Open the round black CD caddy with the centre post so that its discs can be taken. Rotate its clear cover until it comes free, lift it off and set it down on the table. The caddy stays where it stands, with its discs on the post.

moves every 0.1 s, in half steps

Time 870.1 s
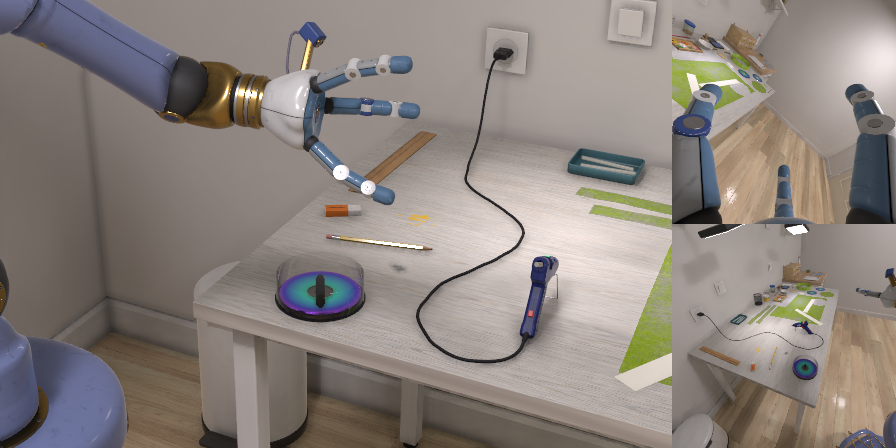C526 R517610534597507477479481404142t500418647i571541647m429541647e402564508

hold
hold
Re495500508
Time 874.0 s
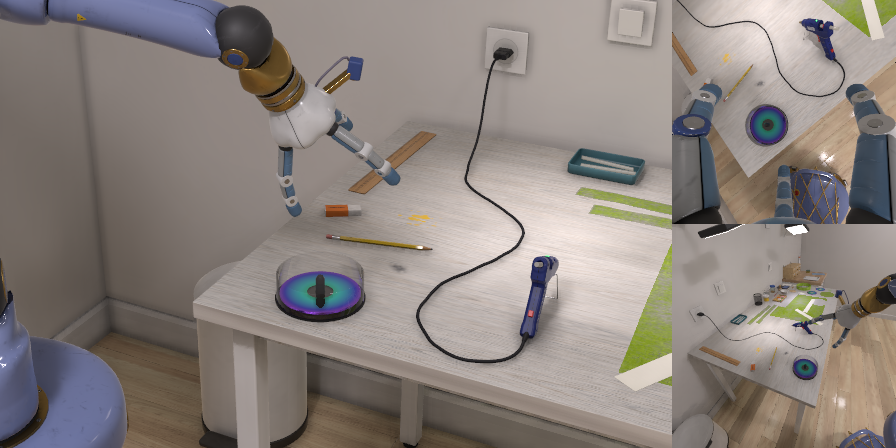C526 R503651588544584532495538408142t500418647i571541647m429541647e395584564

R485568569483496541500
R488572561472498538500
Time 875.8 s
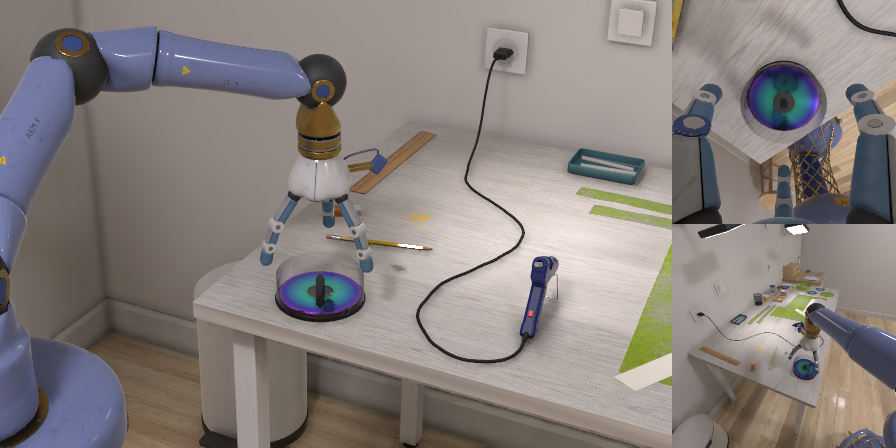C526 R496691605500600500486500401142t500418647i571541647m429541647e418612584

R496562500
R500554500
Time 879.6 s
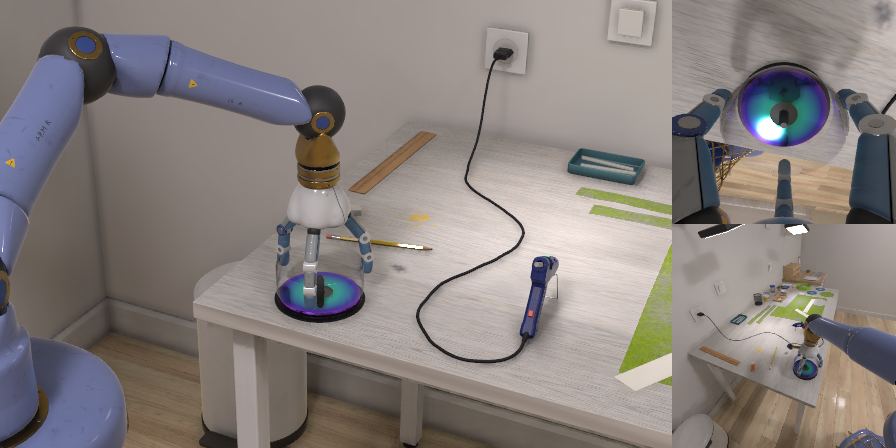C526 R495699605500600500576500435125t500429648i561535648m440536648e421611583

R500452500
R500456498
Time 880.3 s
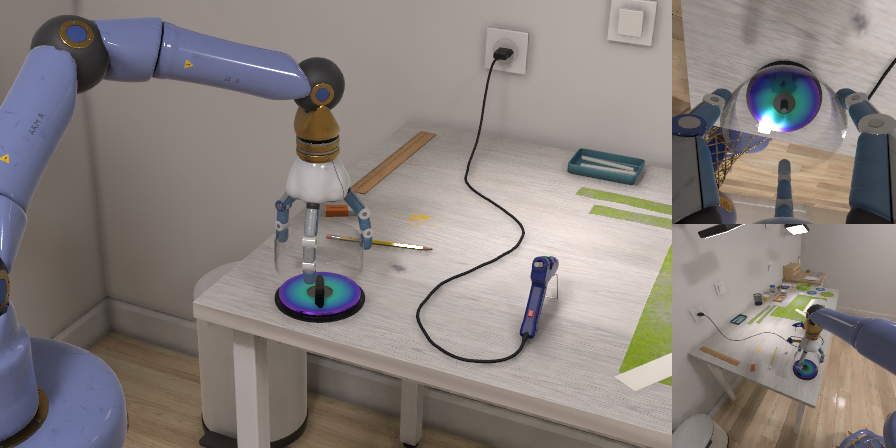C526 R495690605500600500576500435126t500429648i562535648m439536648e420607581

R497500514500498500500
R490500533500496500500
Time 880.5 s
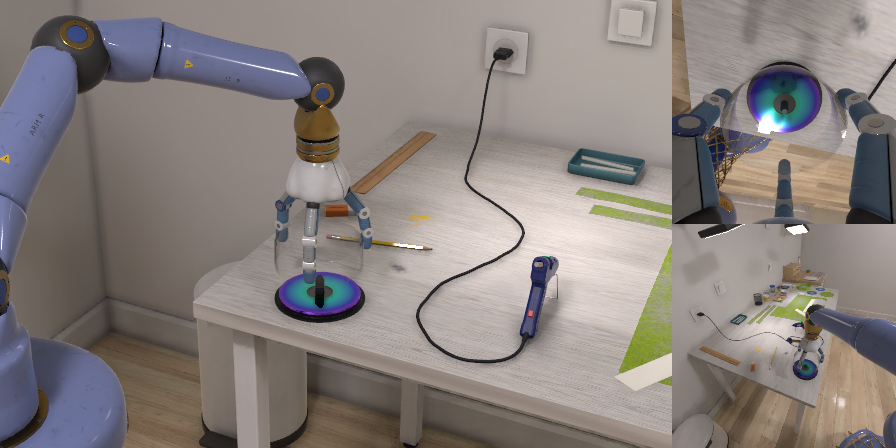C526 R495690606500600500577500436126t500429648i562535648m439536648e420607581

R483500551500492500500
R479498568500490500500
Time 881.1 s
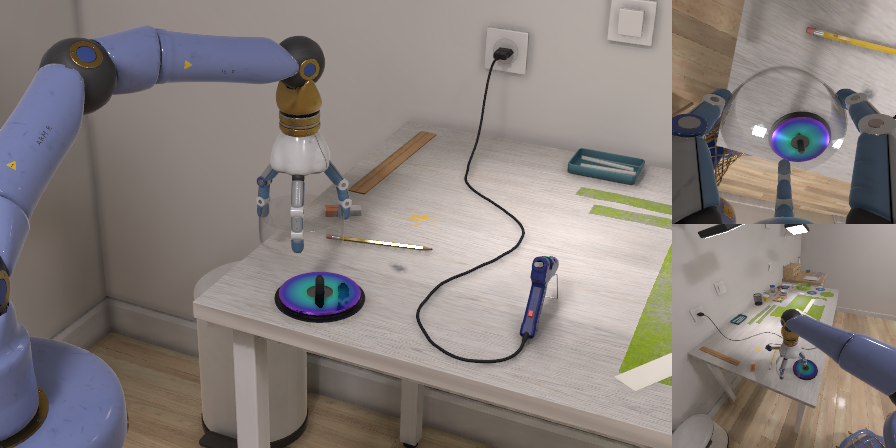C526 R488691630500600499584500446126t500429648i561535648m439536648e421616585

R482534557502492500500
R488552537502494500500
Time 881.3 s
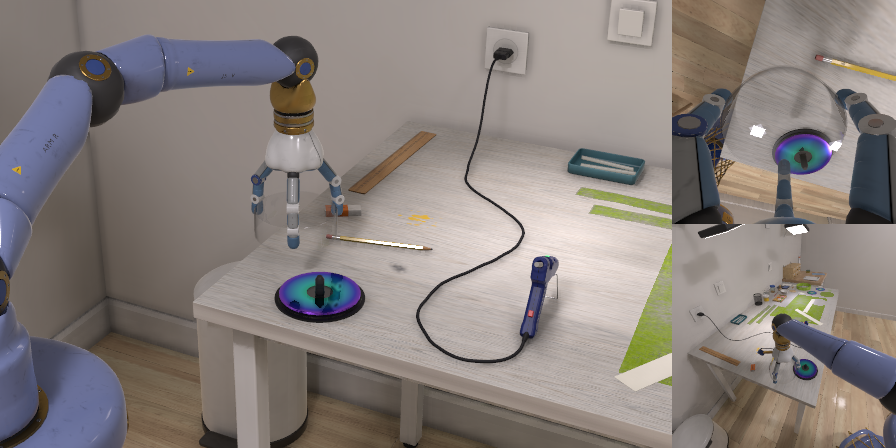C526 R486695637500600499586500448126t500429648i561535648m439536648e422621587

R497550516
R500542506
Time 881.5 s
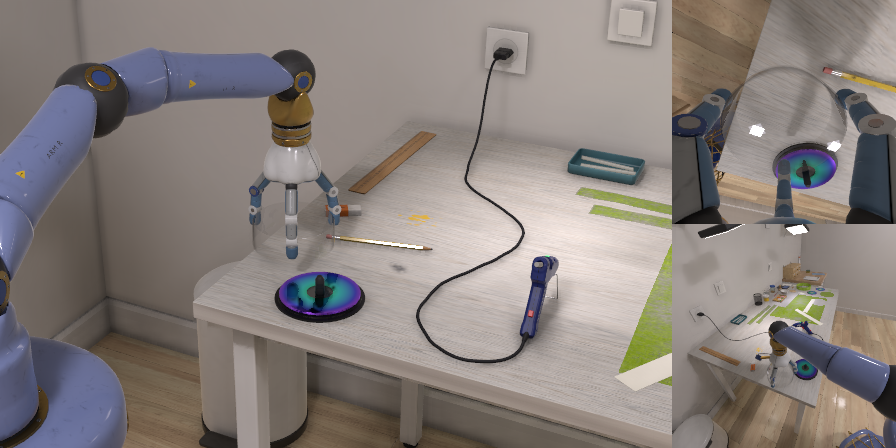C526 R485701639500600499586500449126t500429648i561535648m439536648e423625588

R500530500
R500520500
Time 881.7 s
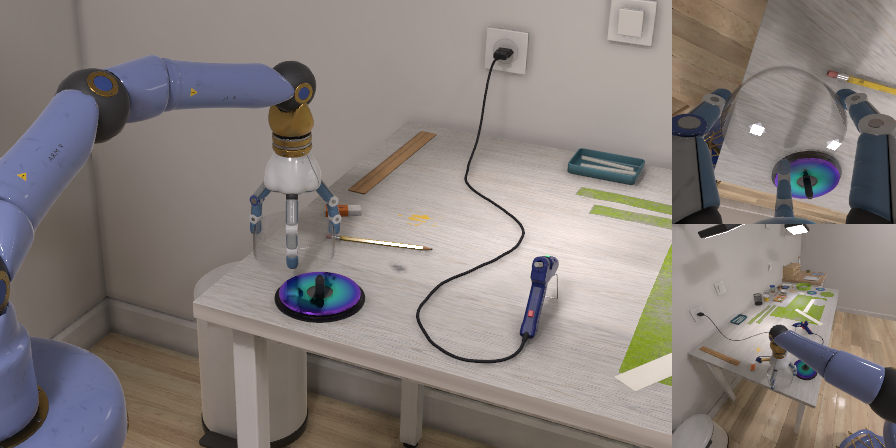C526 R485704639500600500586500449126t500429648i561535648m439535648e423627588

R500510500
hold
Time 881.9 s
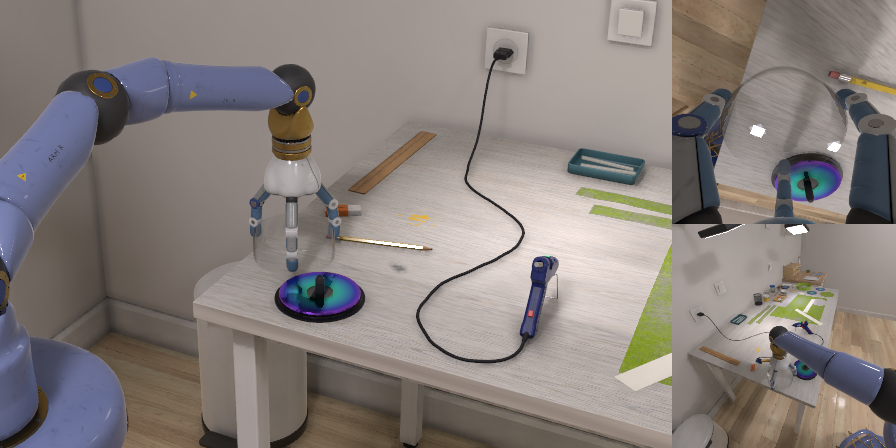C526 R485705639500600500586499449126t500429648i561535648m439536648e423627588

hold
Rt500516502i479487502m521486502
Rt500501500i500500501m500500501
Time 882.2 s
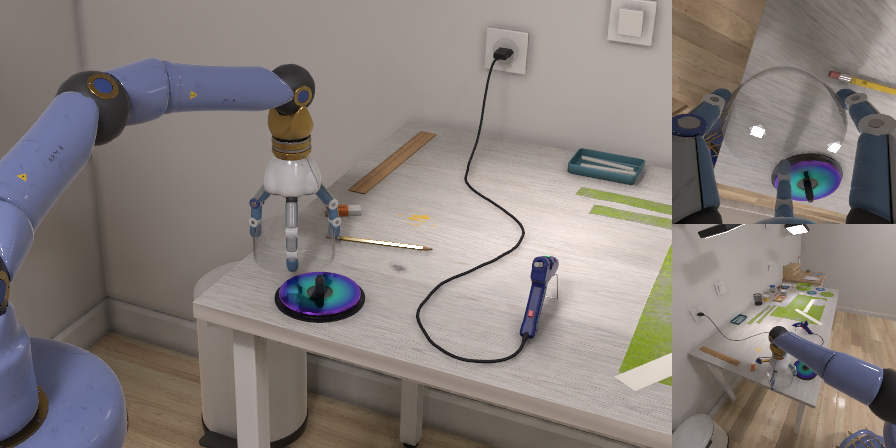C526 R485705639500600499586499449127t500428648i561536648m439536648e423627588

Rt500499500i501500500m499500500
Rt500499500i501501500m499501500
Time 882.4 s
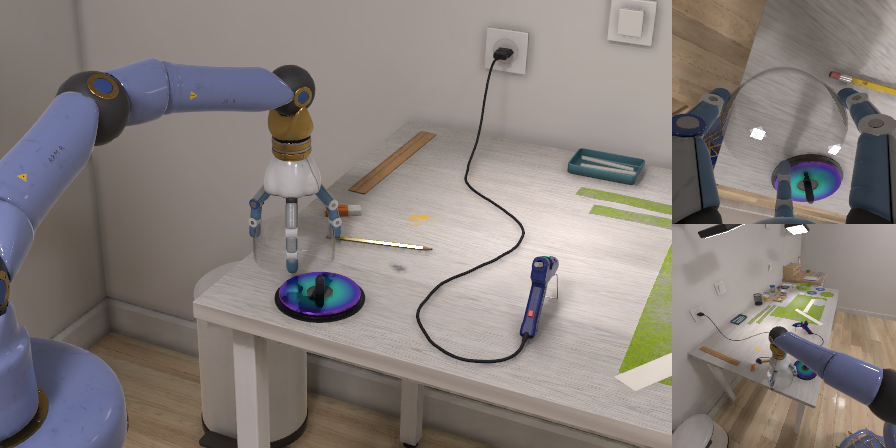C526 R485705639500600499586499449130t500427647i563537648m437537648e423627588

Rt500498500i501500500m499500500
Rt500498501i502501501m498501501
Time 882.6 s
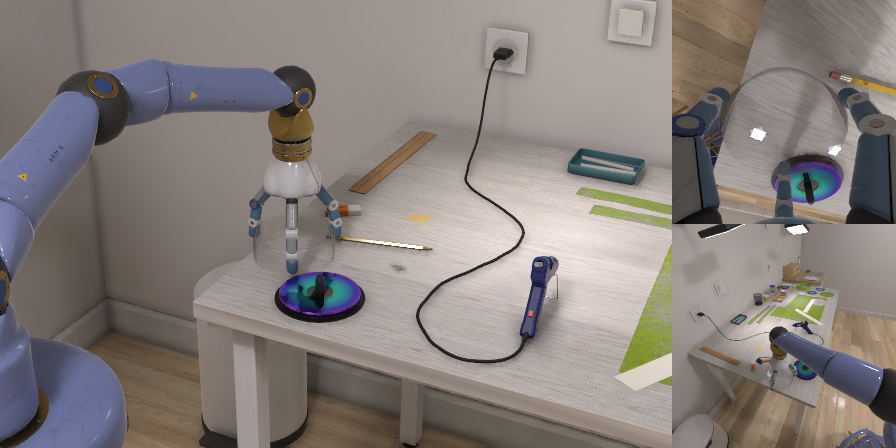C526 R485706639500600500586500449132t500425647i564537648m436537648e423627588

Rt500493500i506503500m494503500
Rt500493499
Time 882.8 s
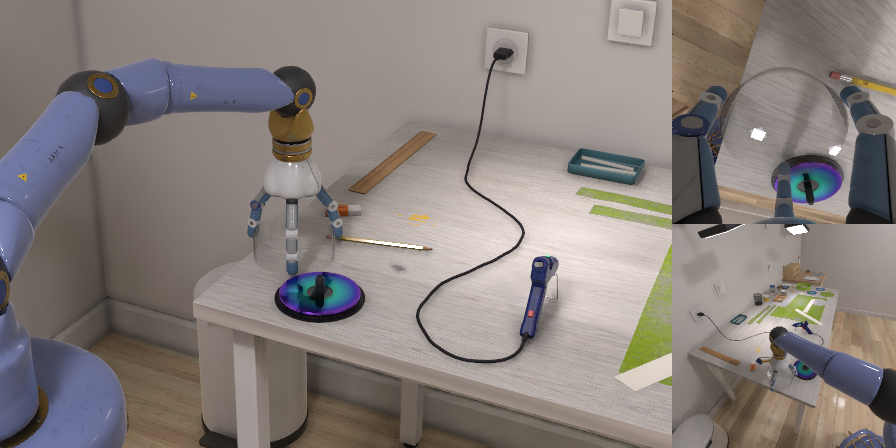C526 R485706639500600500586500449141t500421648i568539648m432539648e423627588

Ri503502499m497502499
Rt500499499
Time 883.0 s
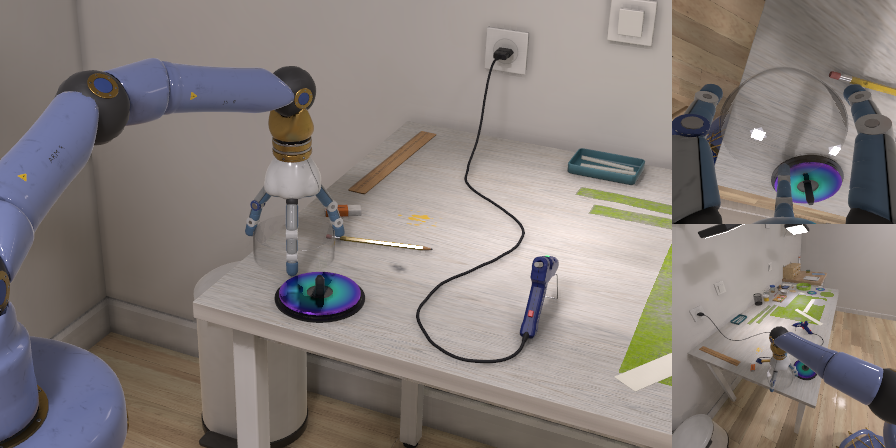C526 R485706639500600500586500449142t500418647i569540648m431540648e423627588

R500486498t500499500i502501499m498501499
R500462498i502501499
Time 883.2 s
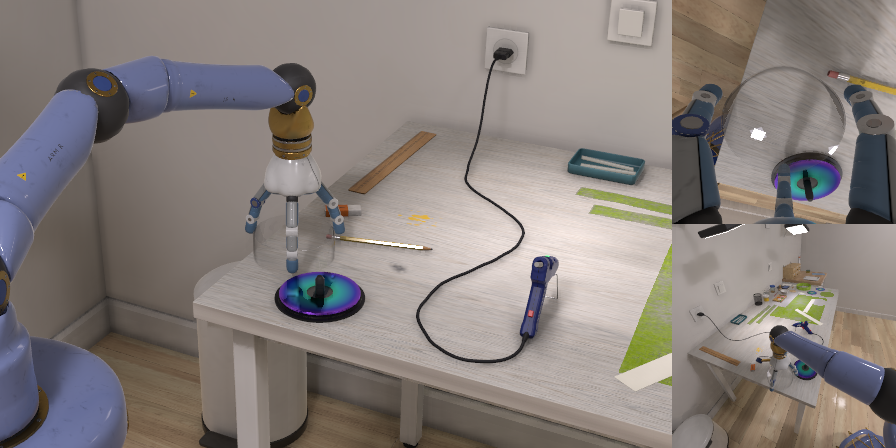C526 R485704639500600500586500449142t500418647i569540647m431540647e423626588

R498444498506500496500
R498438498517500489500e457434489
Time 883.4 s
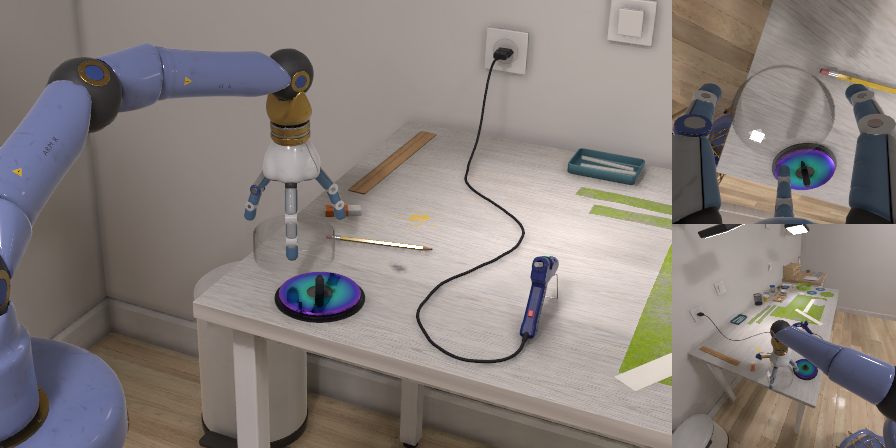C526 R485697639503600504586500449142t500417647i571541647m429541647e421623588

R495438492525500484500e439418480
R491442487529500482500
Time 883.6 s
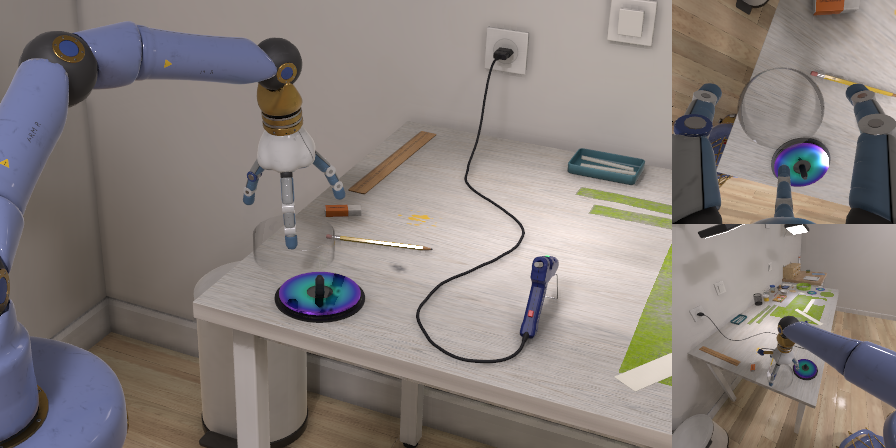C526 R485690638509598515586499449142t500417647i571541647m429541647e414613585

R487446479529500480500
R482446471529500480500
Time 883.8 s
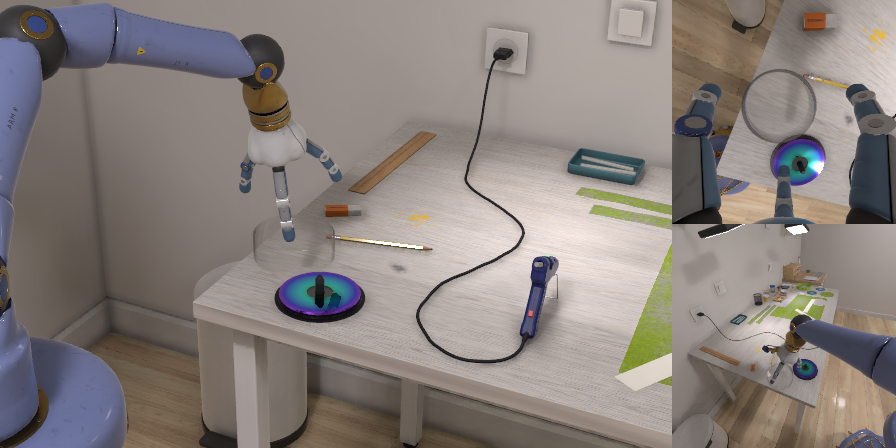C526 R483684636517595526586499450142t500417647i571541647m429541647e406604582

R480452467525500482500
R480460467521502487500
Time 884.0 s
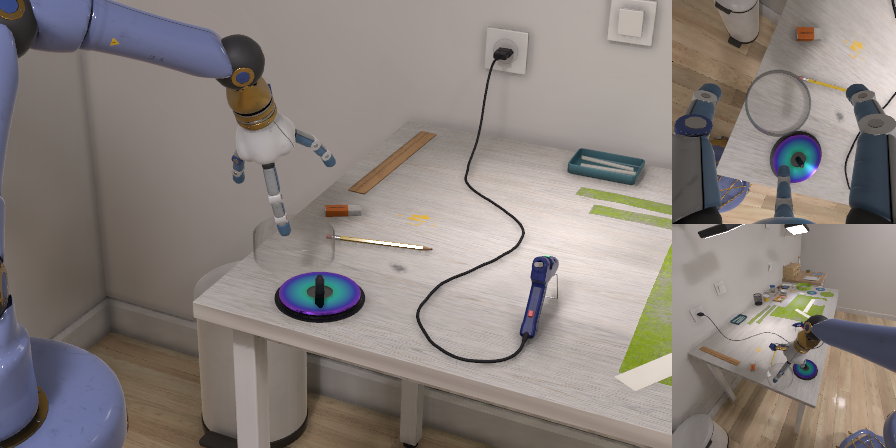C526 R481678633523591535586498449142t500417647i571541647m429541647e400595576

R484472475515502489500
R489480483509500491500
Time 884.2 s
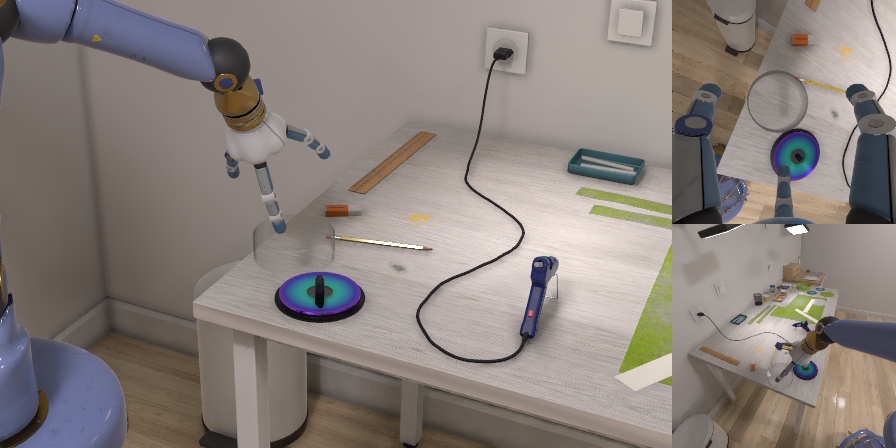C526 R480675630527587540586497449142t500417647i571541647m429541647e397589571

R493488490506500496500
hold
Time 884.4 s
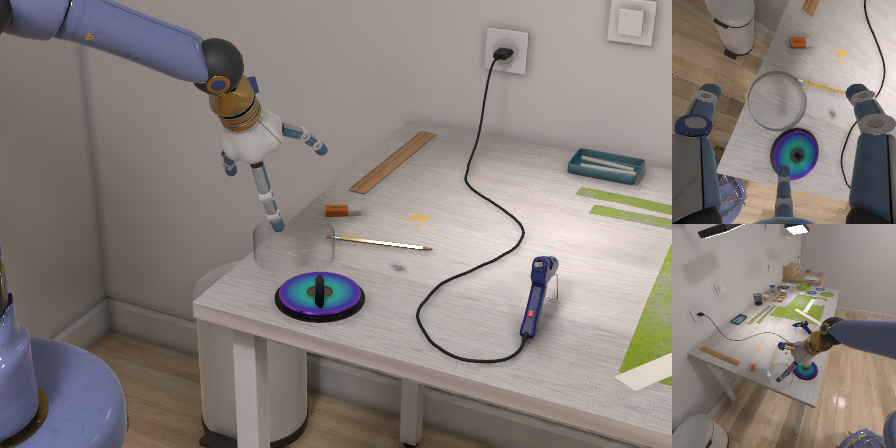C526 R479674630528586542586497449142t500417647i571541647m429541647e395587568

R500500498
hold
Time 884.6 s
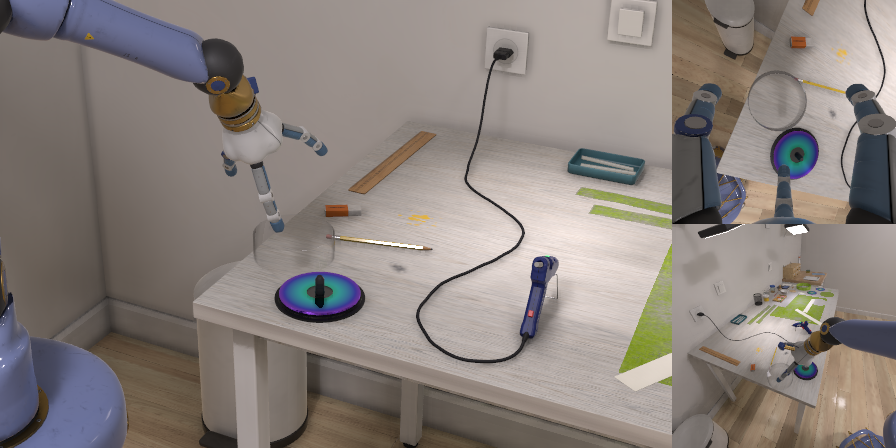C526 R479675629528586542586497449142t500417647i571541647m429541647e395587568

hold
hold
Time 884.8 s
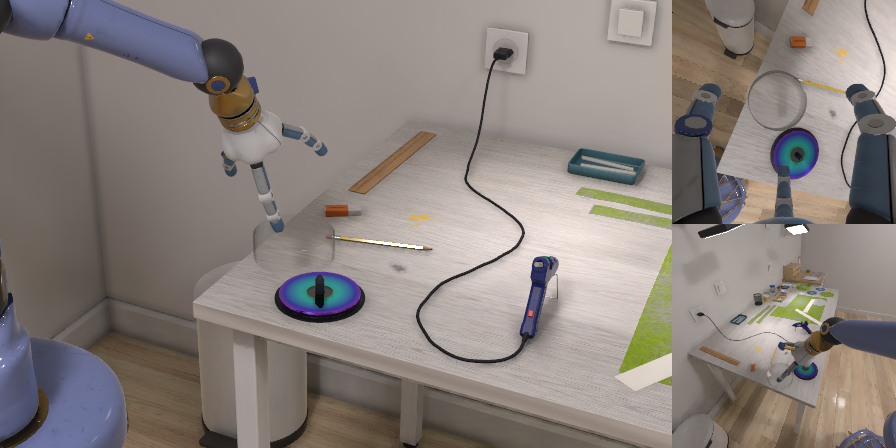C526 R479674629528587542586497449142t500417647i571541647m429541647e395587568

hold
hold
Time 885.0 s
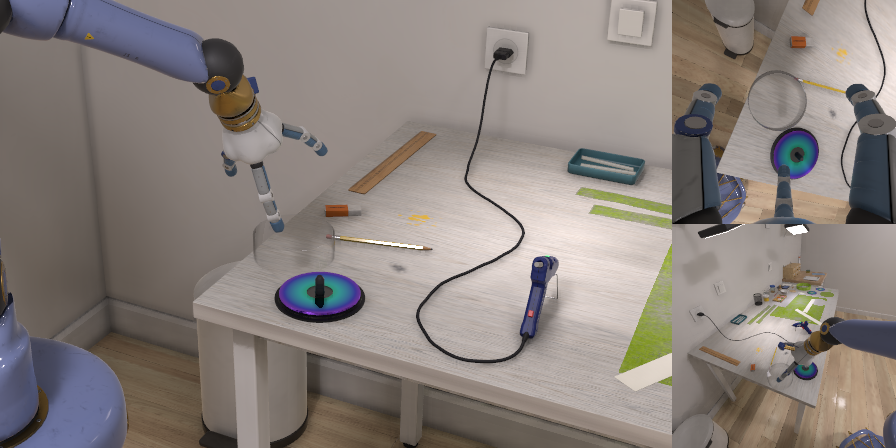C526 R479674629528587542586497449142t500417647i571541647m429541647e395587568

hold
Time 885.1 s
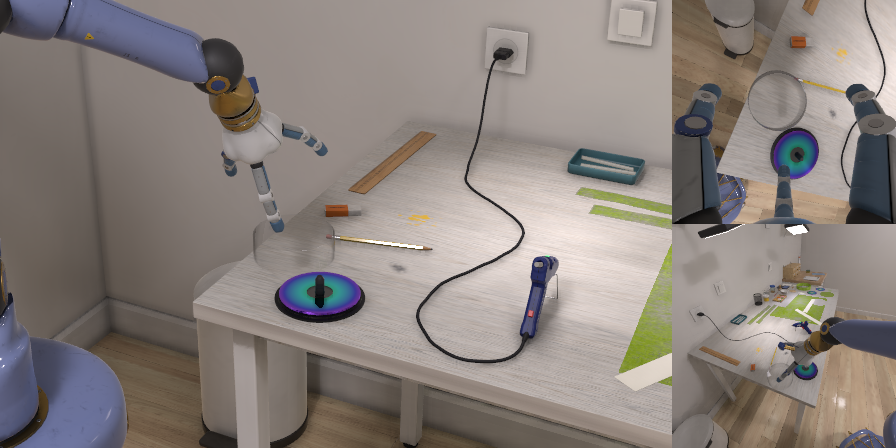C526 R479674629528587542586497449142t500417647i571541647m429541647e395587568

hold
hold
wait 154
done
